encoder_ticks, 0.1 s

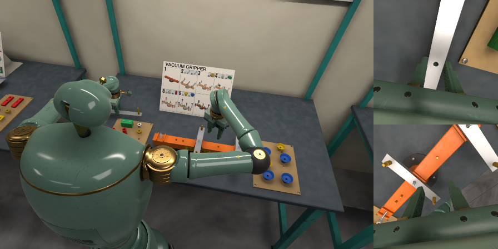R joints 96 82 -80 117 -128 120 -151, 388 -402 198, 0 0 -100, -56 -83 0, 45. L joints 82 18 -86 50 108 -97 -25, 614 184 24, 0 0 -100, -100 -5 0, 30. Torso joints 335. Base. Camera -360 -377 1019, 69 10 -72, 17 -99 3
3138,2975,1133,3382,597,3417,325,45,2979,2256,1074,2621,3282,949,1760,30,335,0,0,2048

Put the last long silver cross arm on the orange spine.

3138,2977,1133,3384,597,3416,326,45,3014,2278,1070,2707,3318,903,1889,18,335,0,0,2048
